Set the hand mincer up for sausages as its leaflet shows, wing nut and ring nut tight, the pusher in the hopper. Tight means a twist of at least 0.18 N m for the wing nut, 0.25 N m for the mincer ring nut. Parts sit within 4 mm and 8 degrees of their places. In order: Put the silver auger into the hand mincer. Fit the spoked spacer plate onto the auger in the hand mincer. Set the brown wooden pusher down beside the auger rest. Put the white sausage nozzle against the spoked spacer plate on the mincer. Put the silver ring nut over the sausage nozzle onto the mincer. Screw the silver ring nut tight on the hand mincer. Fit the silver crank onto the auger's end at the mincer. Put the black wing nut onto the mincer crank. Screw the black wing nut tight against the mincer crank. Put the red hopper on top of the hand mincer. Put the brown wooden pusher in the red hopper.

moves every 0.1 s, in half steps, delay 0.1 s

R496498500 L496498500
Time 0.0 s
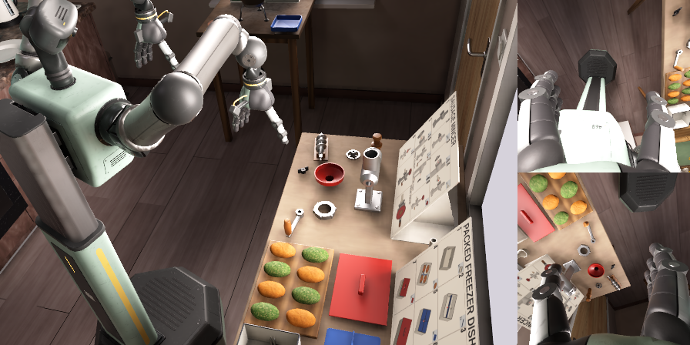C542 R482694512500600500420500560126t500425645i523574647m500574647r477574647e449621445 L408671573500600499580500440126t500576645i523426647m500426647r477426647e338602605

R496494500 L496494500
R496482500e502484502 L496484500e502484498
R496466500e502468500 L496468500e504468500
R496452500e502456502 L496454500e502456498
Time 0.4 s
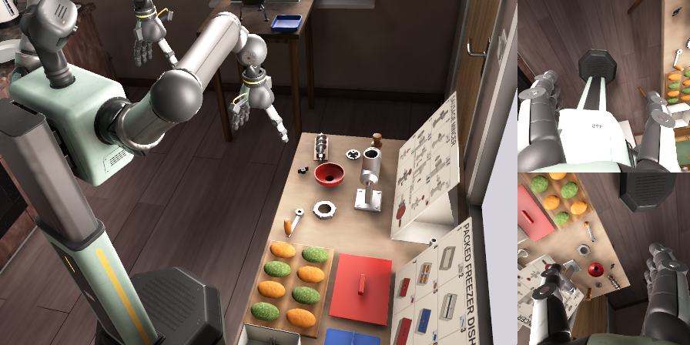C542 R482692512499600500420500560126t500425645i523574647m500574647r477574647e448620446 L408669573500600499580500440126t500576645i523426647m500426647r477426647e338601604

R496446500e498452504 L496446500e501454492
R498450500e498454504 L496450500e501456494
R498456500e500458502 L496456500e502460496
R498460500e502462500 L498460500e502460498
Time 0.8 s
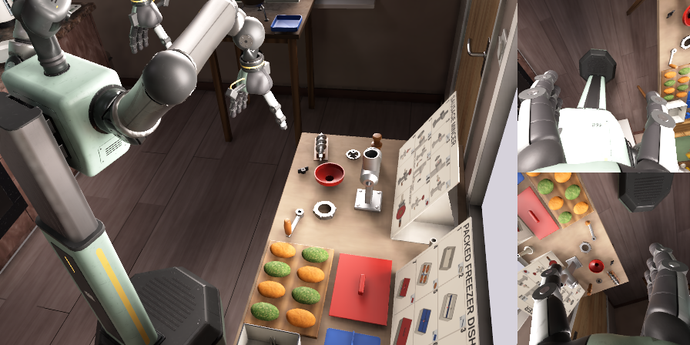C542 R482681512500600500420500560126t500425645i523574647m500574647r477574647e448610446 L407658573500600499580500440126t500576645i523426647m500426647r477426647e338591603

R496460500e502462500 L498460500e502460498
R496460500e502462500 L496462500e502460500
R496458500e502460500 L494460497e502462500
R496462500e504462500 L494462499e504462502
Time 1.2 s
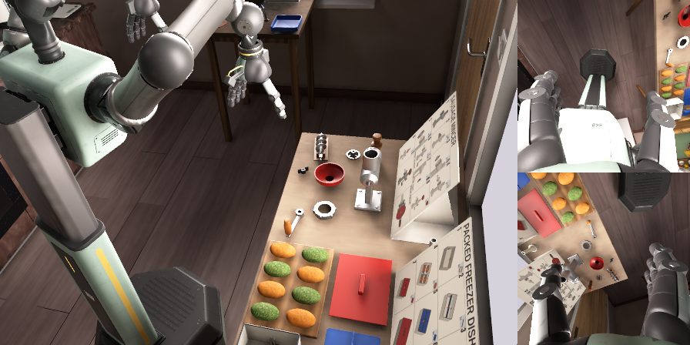C542 R482672512499600500420500560126t500425645i523574647m500574647r477574647e448601446 L408649573500600499580500440126t500576645i523426647m500426647r477426647e338582603

R496472500e506468499 L496472500e507468509
R496486500e506484499 Le505482507
hold
hold
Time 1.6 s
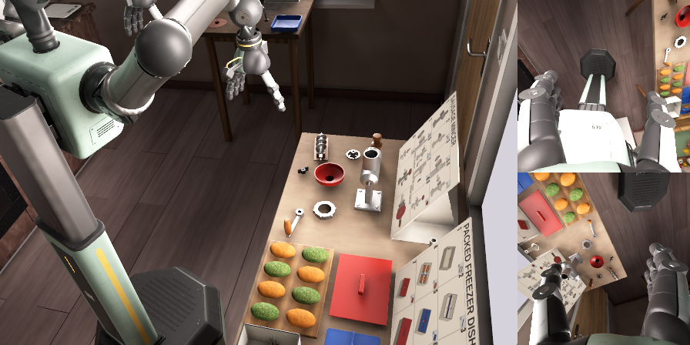C542 R482668512499600500420500560126t500425645i523574647m500574647r477574647e449595445 L408645573500600499580500440126t500576645i523426647m500426647r477426647e339576605

hold
hold
hold
B502500496
B507501488
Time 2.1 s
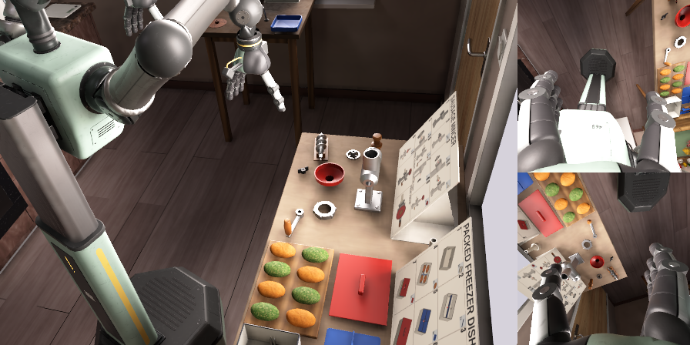C542 R482668512500600500420500560126t500425645i523574647m500574647r477574647e449595445 L408645573500600499580500440126t500576645i523426647m500426647r477426647e338576605

B512502479
B517503472
B522503464
B526503457
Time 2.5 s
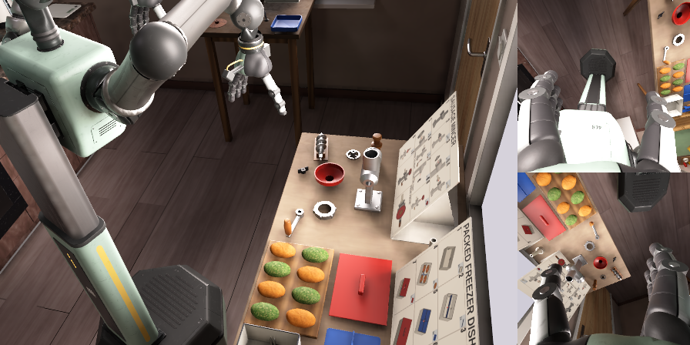C542 R483668508500600500423500564126t500425645i523574647m500574647r477574647e447594444 L413645573500600499577500436126t500576645i523426647m500426647r477426647e346576609

B530504450
B534504443
B538504436
B540504432
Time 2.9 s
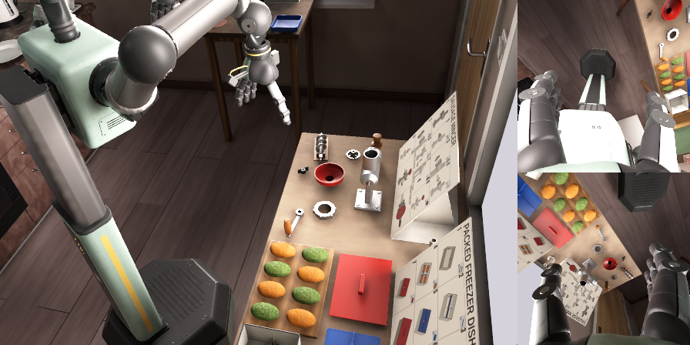C542 R487668499500600500434500575126t500425645i523574647m500574647r477574647e441594441 L427645574500600499566500425126t500576645i523426647m500426647r477426647e367576619

B543504428
B545504424
B546504422
B548505420
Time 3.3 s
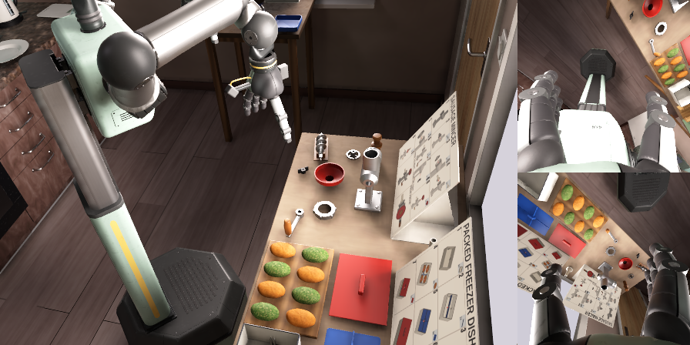C542 R490668484499600500452500588126t500425645i523574647m500574647r477574647e433595437 L448645570499600499548500412126t500576645i523426647m500426647r477426647e399576627

B549505418
B548504418
B548504419
B548505420
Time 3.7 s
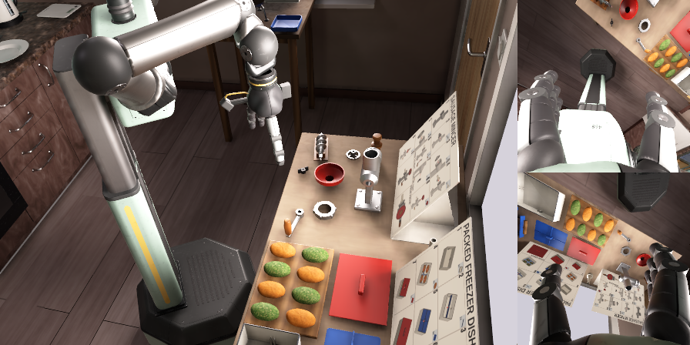C542 R490668467499600500475500597126t500425645i523574647m500574647r477574647e422595435 L470645561499600499525500403126t500576645i523426647m500426647r477426647e436576628

B545504424
B543504426
B541504430
B538504436
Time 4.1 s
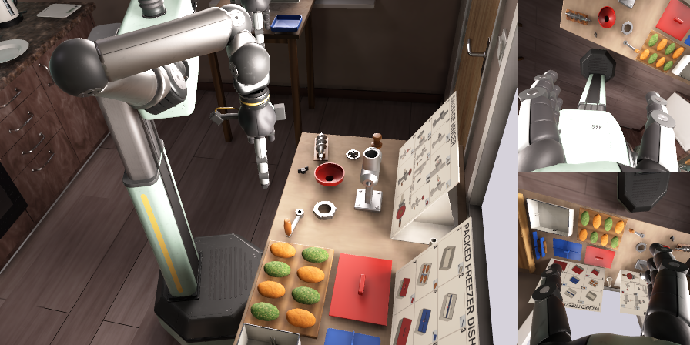C542 R484668449499600500501500600126t500425645i523574647m500574647r477574647e409595437 L490645545499600500499500400126t500576645i523426647m500426647r477426647e478576618

B536504441
B531504448
B527504455
B522503462
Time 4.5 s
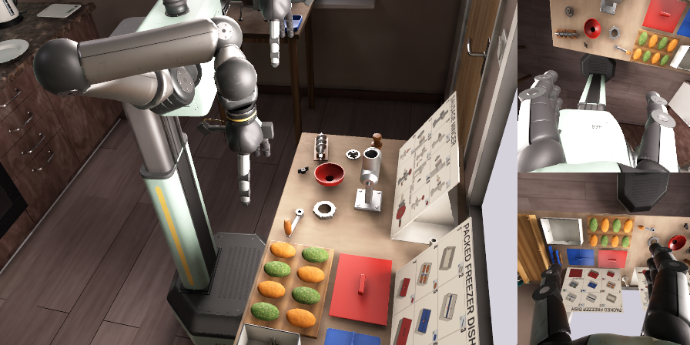C542 R479668440499600500517500599126t500425645i523574647m500574647r477574647e404595439 L500645534499600500483500401126t500576645i523426647m500426647r477426647e496576610

B518502469
B513502477
B509501485
hold
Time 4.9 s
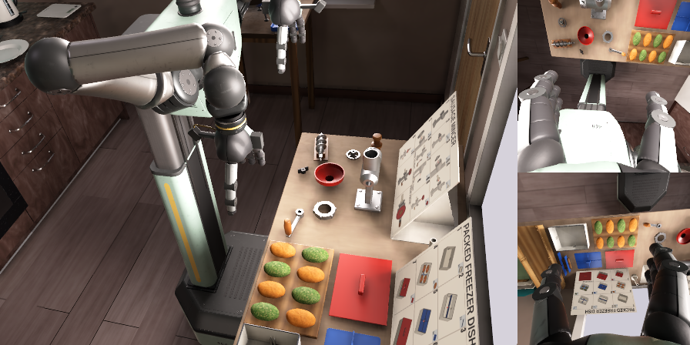C542 R474668434500600500527500596126t500425645i523574647m500574647r477574647e400595441 L505645525499600500473500404126t500576645i523426647m500426647r477426647e509576601

hold
hold
hold
hold
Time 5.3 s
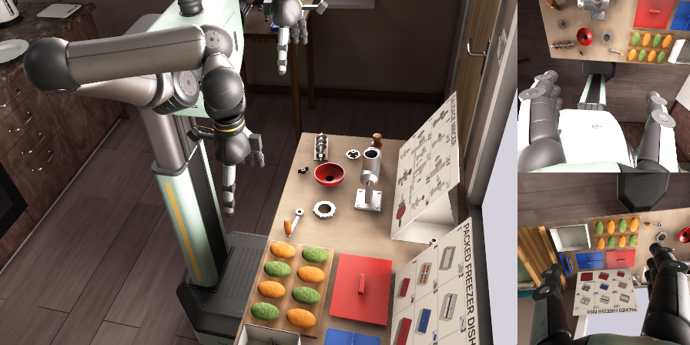C542 R474668434500600500527500596126t500425645i523574647m500574647r477574647e400595441 L505645525499600500473500404126t500576645i523426647m500426647r477426647e510576601

hold
E501500
E516503
E543510
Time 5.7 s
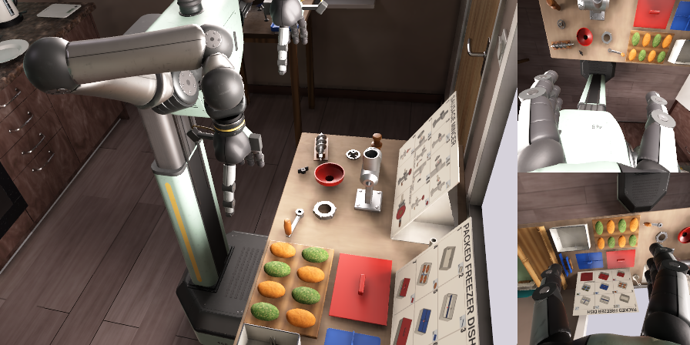C542 R474668434499600500527500596126t500425645i523574647m500574647r477574647e401594441 L505645525499600500473500404126t500576645i523426647m500426647r477426647e510576601

E577517
E607524
E623527
E622527
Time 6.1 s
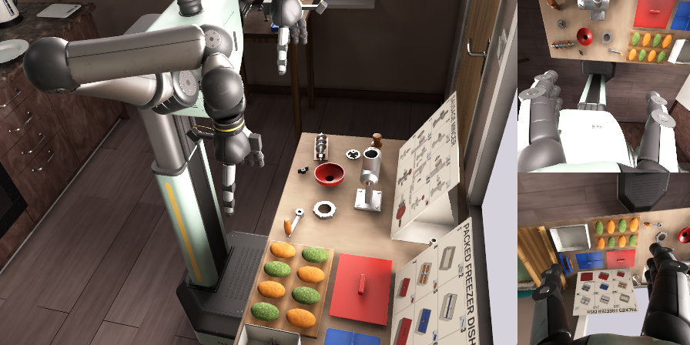C542 R474668434500600500527500596126t500425645i523574647m500574647r477574647e400595441 L505645525499600500473500404126t500576645i523426647m500426647r477426647e510576601

E605523
E573516
hold
hold
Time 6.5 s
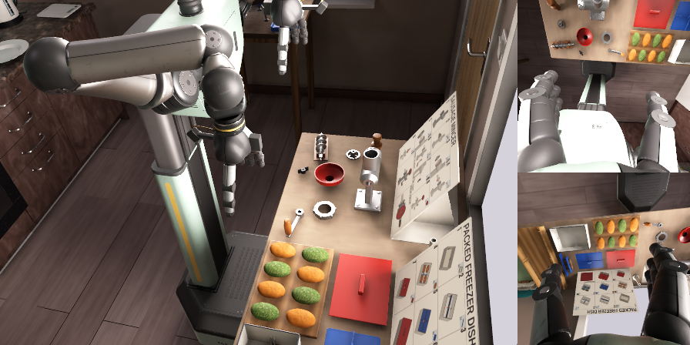C542 R474668434500600500527500596126t500425645i523574647m500574647r477574647e400595441 L505645525499600500473500404126t500576645i523426647m500426647r477426647e510576601

hold
hold
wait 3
Li500498499r500498499
Li500491496r500491496
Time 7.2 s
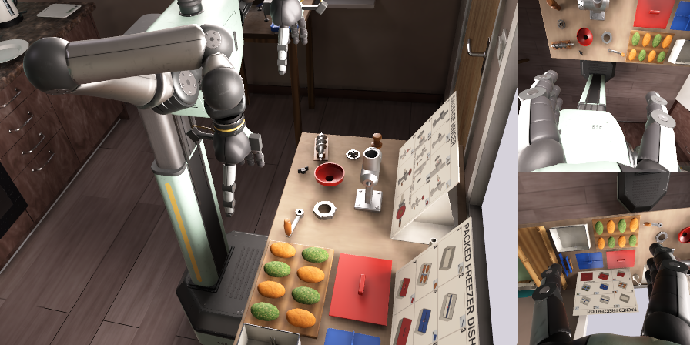C542 R474668434500600500527500596126t500425645i523574647m500574647r477574647e400595441 L505645525499600500473500404126t500576645i523426647m500426647r477426647e510576601

Li500483491r500483491
Li500481489r500481489
Li500481487r500481487
Li500486490r500486490
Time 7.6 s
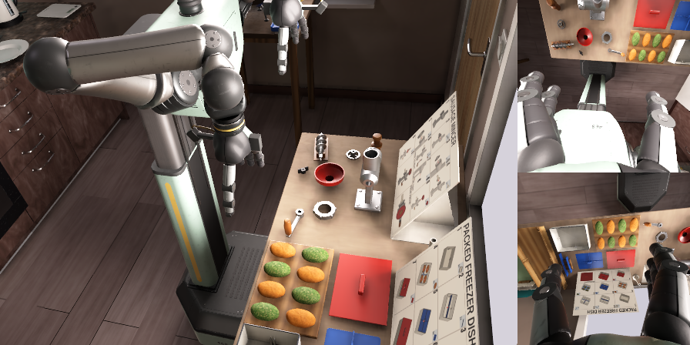C542 R474668434500600500527500596126t500425645i523574647m500574647r477574647e400595441 L505645525499600500473500404126t500576645i523408637m500426647r477408637e510576601

Li500492494r500492494
hold
hold
L503518516496494501500t500496500m500504500e516506518
L507540531495486504500t500493500m500507500e532514545
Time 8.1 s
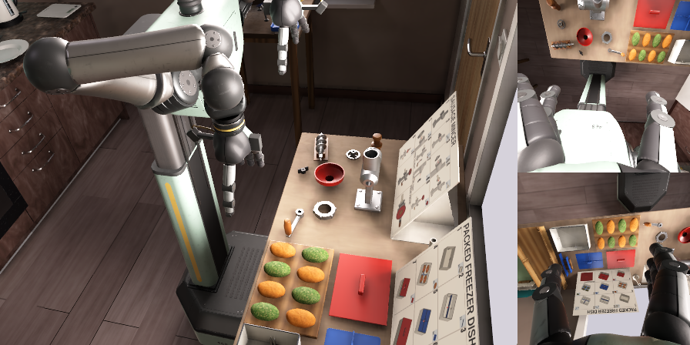C542 R474668434500600500527500596126t500425645i523574647m500574647r477574647e400595441 L505645525499600500473500404126t500576645i523397629m500426647r477397629e510576601

L514562548492478507500t500491500m500509500e546524566
L517578560490472507500t500490500m500510500e562542578
L518592568488468508500t500491500m500510500e574562583
L518596570486466510500t500492500m500511500e568574584
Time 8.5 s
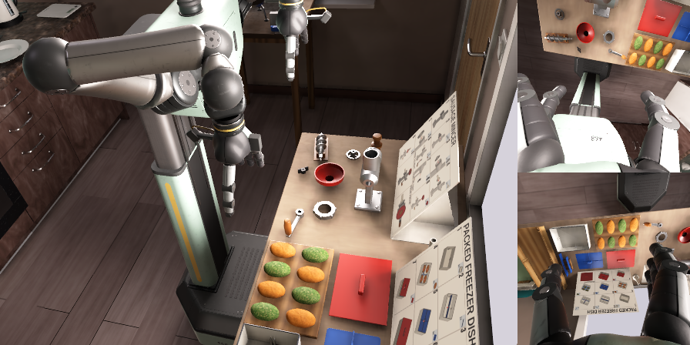C542 R474668434500600500527500596126t500425645i523574647m500574647r477574647e401594441 L508658533496600494488494401112t500566645i523397629m500436647r477397629e520582614

L518596568488466510500t500494500m500511500e564584584
L518598568488468510500t500494500m500511500
L520598569489468512500t500493499m500511500
L520596569489468514500t500493499m500511500
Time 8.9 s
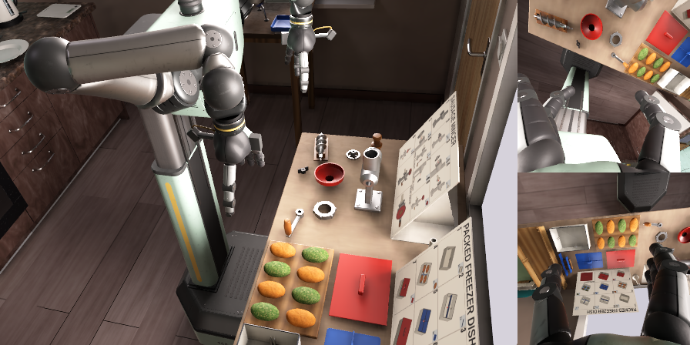C542 R474668434500600500527500596126t500425645i523574647m500574647r477574647e400595441 L513680548492598483515484402090t500558646i523397629m500450647r477397629e534600633

L518596570489468514500t500492499m500511500
L520598569491466513500t500492500m500511500
L519596567491468513500t500491500m500505500e483588592
L520598569492468515500t500491500m500504500e468588597
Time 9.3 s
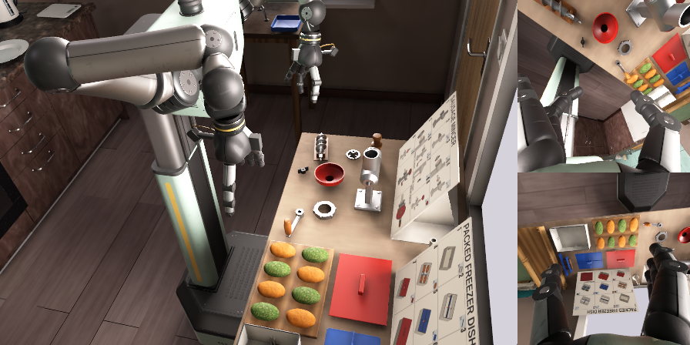C542 R474668434500600500527500596126t500425645i523574647m500574647r477574647e400595441 L517701562487595473540480411069t500550645i523397629m500463647r477397629e536621654

L519596567492468515500t500491500e456586592
L519598567492468517500t500491500e446582586
L520598569493470519500t500497500m500507499e439572578
L520598569493470519500t500487498i500502502m500522494r500502502e439556563
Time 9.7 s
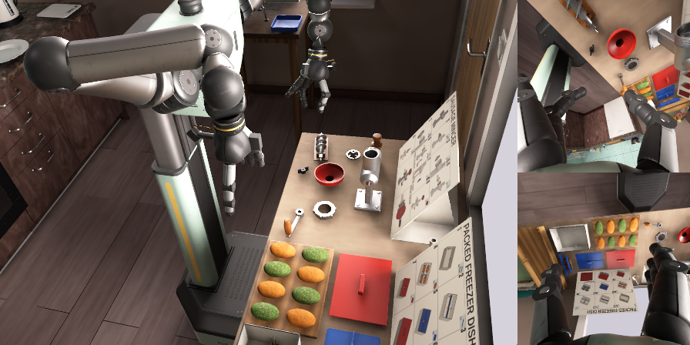C542 R474668434500600500527500596126t500425645i523574647m500574647r477574647e400595441 L522723576483591463563481425056t500540645i523397629m500466647r477397629e527640675

L519598567493468519500t500498500i500500499m500499500r500500499
L519598567493470519500t500498500
L519598565493472521500i500498498r500498498
L519596565493470521500i500498498r500498498
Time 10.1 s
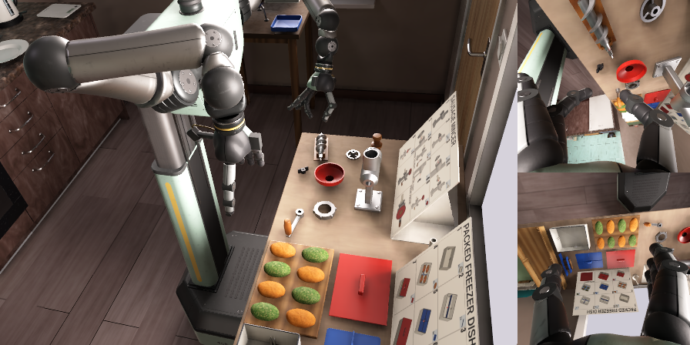C542 R474668434500600500527500596126t500425645i523574647m500574647r477574647e400594441 L527745591479586453581488442045t500534645i523400632m500472646r477400632e514651686

L517576551496476516500
L511556538497484511500
L505538526498488509500
L503526518497492505500
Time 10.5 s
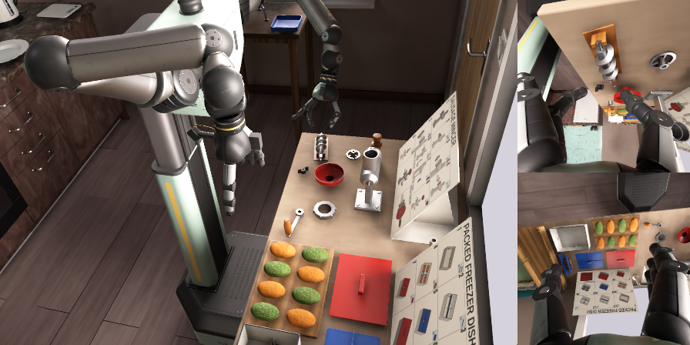C542 R475668434500600500527500596126t500425645i523574647m500574647r477574647e400594441 L531763603476581446591498458050t500535645i523401633m500467647r477401633e512656687

L503512510499496502500i500497498r500497498
hold
Li500496496r500496496
hold
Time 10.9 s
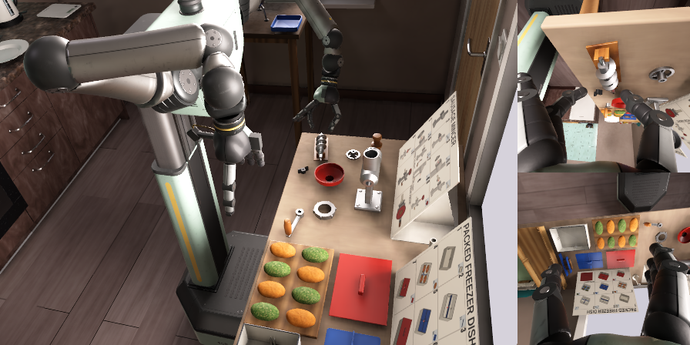C542 R474668434500600500527500596126t500425645i523574647m500574647r477574647e400594441 L531766605476580444592500461050t500535645i523400631m500467647r477400631e512657687

Li500498498r500498498
hold
hold
L496498499
hold
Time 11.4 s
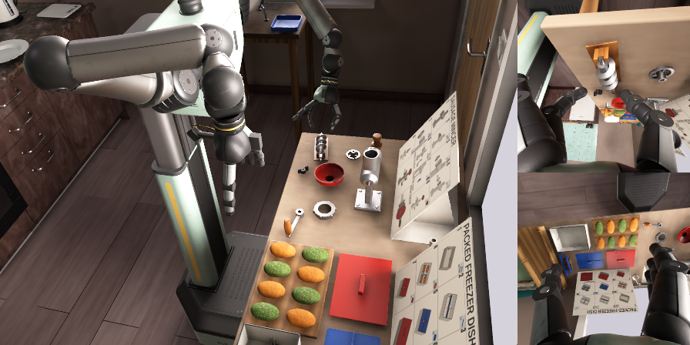C542 R474668434499600500527500596126t500425645i523574647m500574647r477574647e400594441 L531766604476580444592500461050t500535645i523397629m500467647r477397629e512657687

hold
hold
L499510496
L498524492500498500500
L496534493
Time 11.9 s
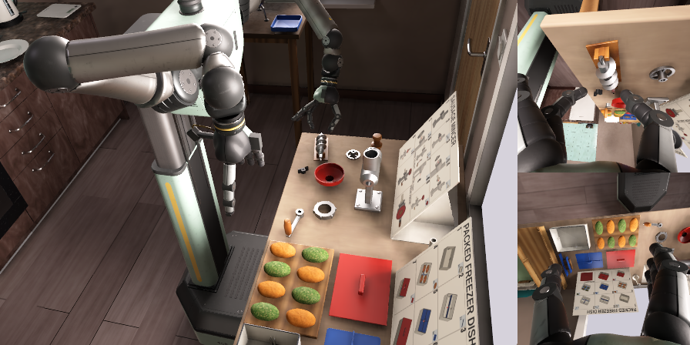C542 R474668434500600500527500596126t500425645i523574647m500574647r477574647e400594441 L531767604476580444592500461050t500535645i523397629m500467647r477397629e512657687

L495540497
L498536501
L498526501
L498518501
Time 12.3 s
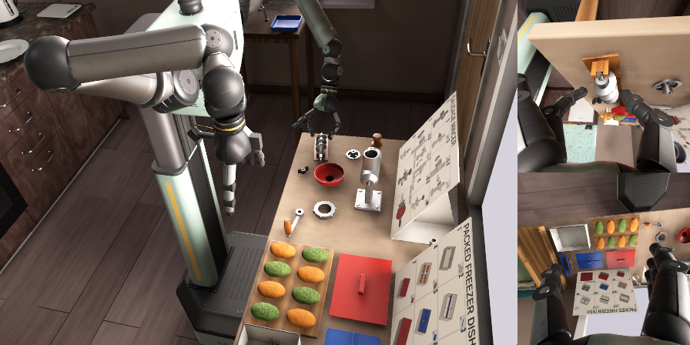C542 R475668434499600500527500596126t500425645i523574647m500574647r477574647e400594441 L531775603477580444592500462050t500535645i523397629m500467647r477397629e516661684

L498512501
hold
L498500501
hold
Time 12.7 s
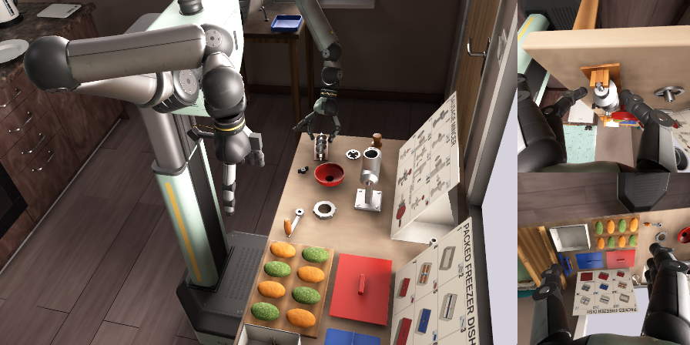C542 R474668434500600500527500596126t500425645i523574647m500574647r477574647e400594441 L531778603477580444592500462050t500535645i523397629m500467647r477397629e517662683

hold
L501498502501498498500t500497500m500504500
L501498504t500493500m500507500
Lt500490500m500510500
L501500502t500488500m500511500
Lt500488500m500512500
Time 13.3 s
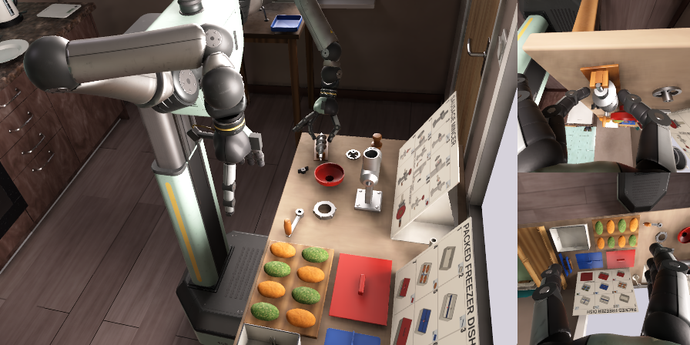C542 R474668434500600500527500596126t500425645i523574647m500574647r477574647e400594441 L531778603478580445593499462038t500529645i523397629m500473647r477397629e516662683

Lt500488500m500511500
Lt500496499i500501501m500507498r500501501
Lt500486494i500504504m500524489r500504504
Lt500475487i500506505m500539476r500506505
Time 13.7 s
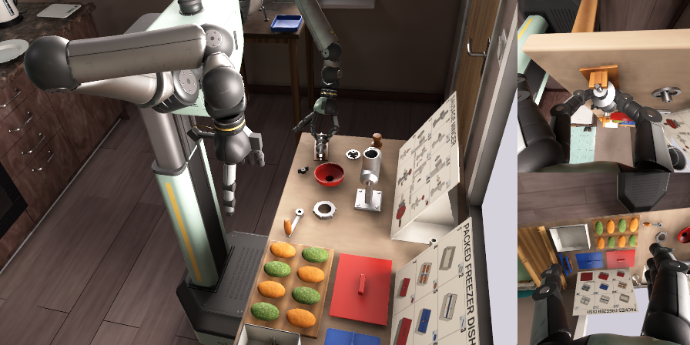C542 R474668434499600500527500596126t500425645i523574647m500574647r477574647e400594441 L531778604478580445593500462019t500519645i523398629m500483647r477398629e516662683

Lt500471483i500506505m500543470r500506505
Lt500477488i500506505m500536478r500506505
Lt500482492i500506505m500531484r500506505
L498494501t500488496i500507505m500523490r500507505
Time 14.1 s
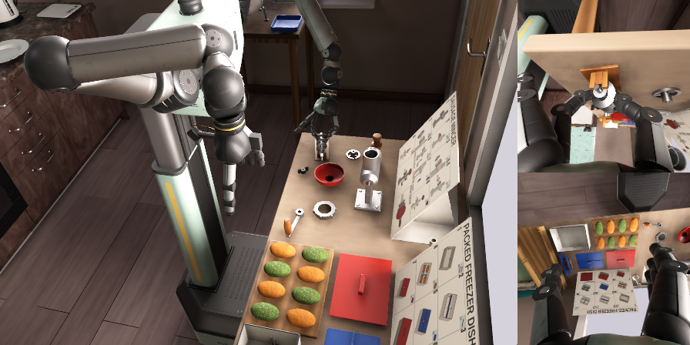C542 R474668434499600500527500596126t500425645i523574647m500574647r477574647e400594441 L531778604478580445593500462014t500516643i523404634m500485646r477404634e516662683

L498486501i500507505r500507505
L498474501t500488496
L502460499
L511448495
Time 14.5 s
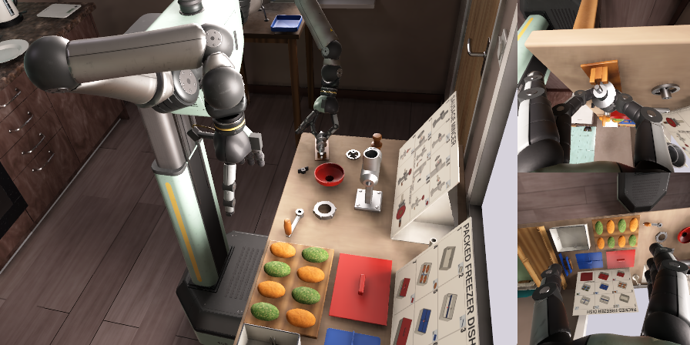C542 R475668434499600500527500596126t500425645i523574647m500574647r477574647e400594441 L531776604478580445593500462015t500517644i523411640m500484646r477411640e515661684

L541446482500504500500t500484494m500528486
L572448467500508500500t500481492i500499500m500532482r500499500
L590454457501510502500t500478490m500536479
L595458456500510500500t500476488m500540475
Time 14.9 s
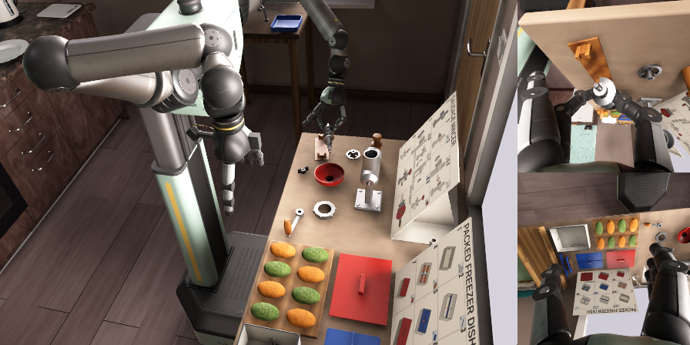C542 R474667434500600500527500596126t500425645i523574647m500574647r477574647e400594441 L540765600477581445592499460015t500517644i523412640m500484646r477412640e518658683

L594460458500510500500t500473486m500543471
L592458459500510500500t500472484m500545468e565486431
L590460459498510501500t500472485e563480423
L588460460499510498500
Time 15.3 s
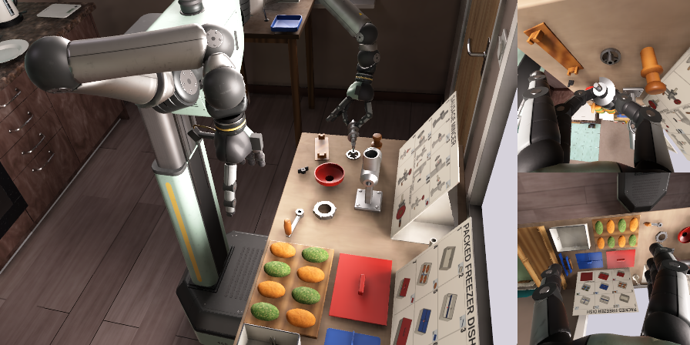C542 R475668434499600500527500596126t500425645i523574647m500574647r477574647e400595441 L561756591472580448588500453014t500516643i523412641m500485646r477412641e531656670

L572468460499508498500
L547476461500506500500
L521486465
L499494469
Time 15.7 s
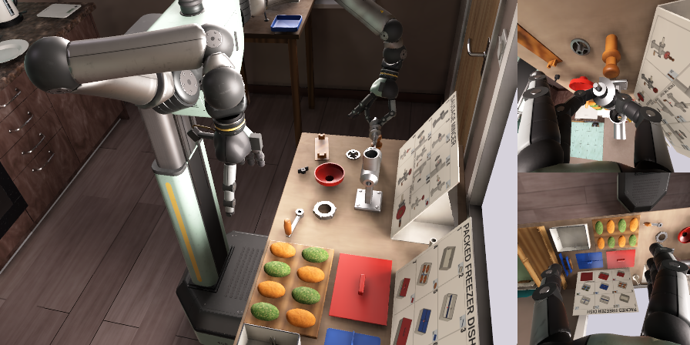C542 R475668434499600500527500596126t500425645i523574647m500574647r477574647e400595441 L577749582468580449585500447014t500516643i523412641m500484646r477412641e541652654

L489498478
L491498484
hold
hold
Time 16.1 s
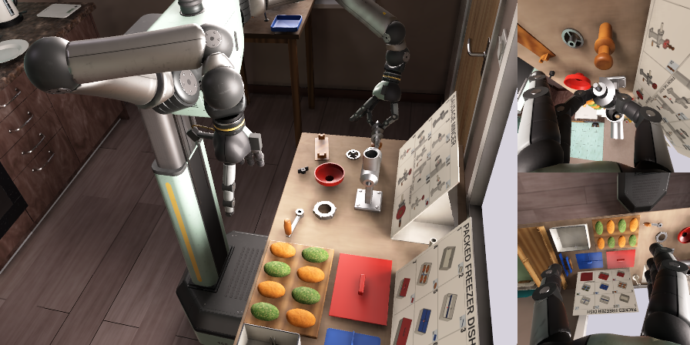C542 R474668434500600500527500596126t500425645i523574647m500574647r477574647e400595441 L576749576469580450585500447014t500516643i523412641m500484646r477412641e543653652

hold
L498496501
hold
hold
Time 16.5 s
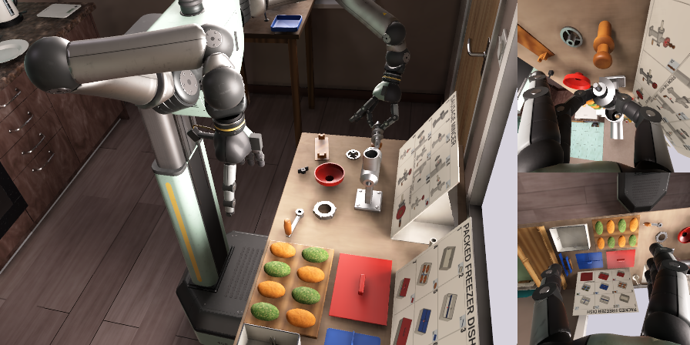C542 R474668434500600500527500596126t500425645i523574647m500574647r477574647e400595441 L576749576469580449585500447014t500516643i523412641m500484646r477412641e543653652

hold
hold
L496496495496504501500
L492494486492508502500
L488494472490510503500
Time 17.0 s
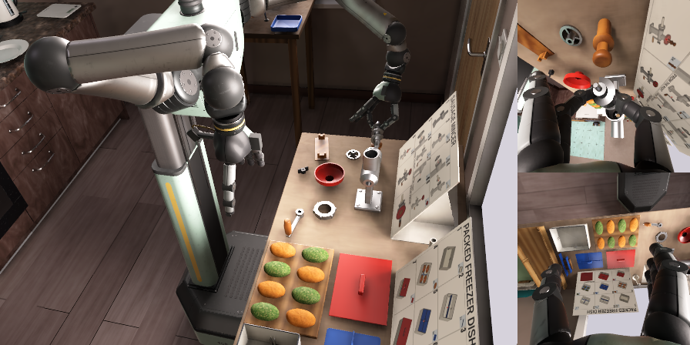C542 R474668434500600500527500596126t500425645i523574647m500574647r477574647e400595441 L576748575467579449584500446014t500516643i523412641m500484646r477412641e543653651

L486494465490510503500
L484494459492506502500
L484496453
L484496453
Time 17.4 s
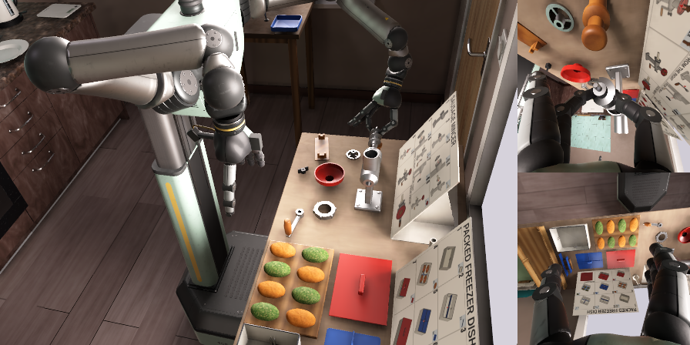C542 R474668434499600500527500596126t500425645i523574647m500574647r477574647e400595441 L573748566463576446581498441014t500516643i523412641m500484646r477412641e545654647

L484496453499500498500
L482498453
L484498453
L485496456
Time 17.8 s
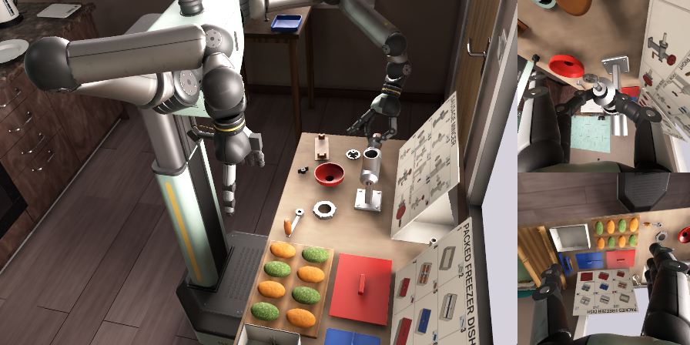C542 R474668434500600500527500596126t500425645i523574647m500574647r477574647e400595441 L570748554463576447581498441014t500516643i523412641m500484646r477412641e547657641

L487496462
L489496470
L492498479
L492498486
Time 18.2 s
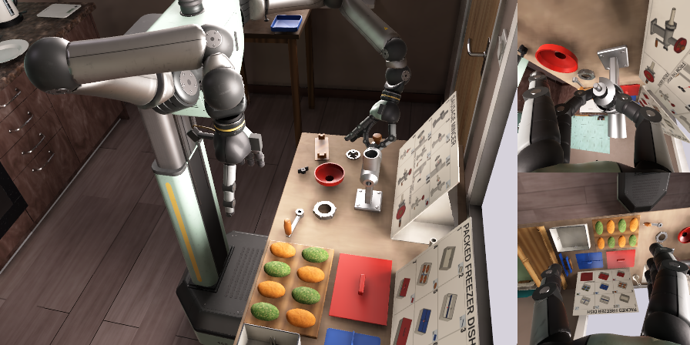C542 R474668434499600500527500596126t500425645i523574647m500574647r477574647e400595441 L568747547463576447581498441013t500516643i523412641m500484646r477412641e547658638

L493496492
L496496495t500473486m500545467
L497498497
hold
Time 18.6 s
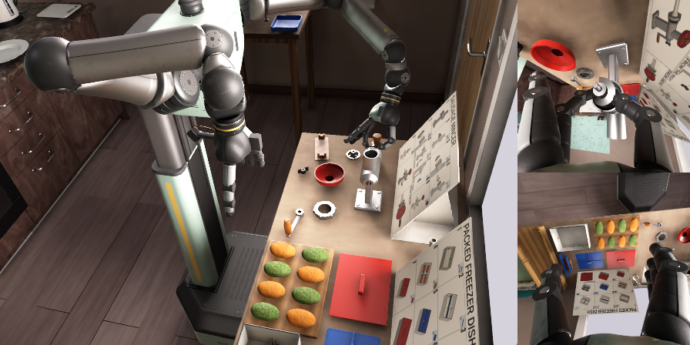C542 R474668434499600500527500596126t500425645i523574647m500574647r477574647e400595441 L567747545463576447581498441013t500516643i523412641m500485646r477412641e548658637

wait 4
L497496505
hold
hold
hold
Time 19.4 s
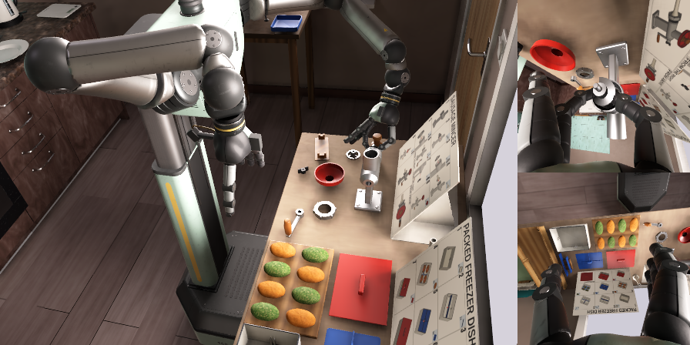C542 R474668434499600500527500596126t500425645i523574647m500574647r477574647e400595441 L567747545464576446581498441013t500516643i523412641m500485646r477412641e548658637

L497498503t500486494i500499500m500526487r500499500
Lt500499500m500501500
Lt500501500m500499500
Li500500501r500500501
Lt500501500i500501501m500501499
Lt500501500i500501500m500501499r500501500
